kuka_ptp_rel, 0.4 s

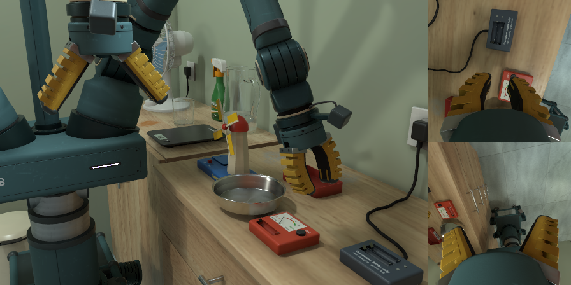R joints -31 38 -3 86 -17 66 37, 545 35 1091, 0 0 -100, 0 -100 0, 87. L joints 3 30 -17 111 -52 23 27, 547 365 935, 26 22 -94, 3 -97 -22, 31. Torso joints 105. Camera 1038 -62 1196, -86 42 -29, 44 90 0

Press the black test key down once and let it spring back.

R: PTP_REL {A1 0.03, A2 0.06, A3 0.00, A4 -0.08, A5 0.01, A6 0.03, A7 -0.04}
L: PTP_REL {A1 0.58, A2 -5.43, A3 1.18, A4 2.05, A5 1.69, A6 2.71, A7 -3.50}
L: GRIP(85.3)
